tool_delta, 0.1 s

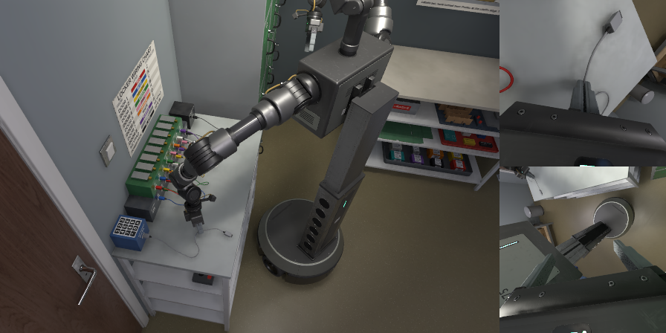R 309 869 1414, -8 83 -55, 3 55 83, 110. L -149 1317 722, 18 94 -29, 26 -33 -91, 2. Base. Camera 1348, 3 77 63, 100 -5 0

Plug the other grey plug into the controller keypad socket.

R500500500 L495495504499499499498 B500500500
